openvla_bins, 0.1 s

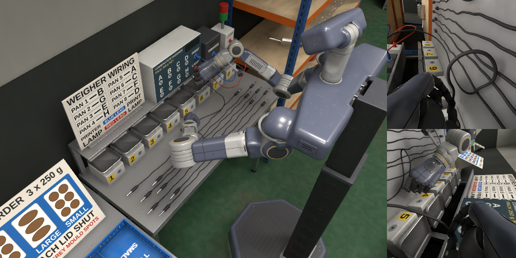R 15 -228 1590, -58 21 79, -55 62 -57, 2, tips 15 34 106, 19 58 109, 6 45 63, -10 43 56, -22 42 50. L -41 -12 1648, -52 15 84, -66 56 -51, 3, tips 17 -34 106, 18 -58 108, 6 -45 63, -10 -43 56, -22 -41 51. Base. Camera 1236, -1 -68 -74

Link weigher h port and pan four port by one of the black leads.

128 128 128 128 128 128 0 128 126 129 127 130 130 128 128 128 128 128 128 128 128 128 128 128 128 128 128 128 1 128 128 128 128 128 128 128 128 128 128 128 128 128 128 128 128 128 128
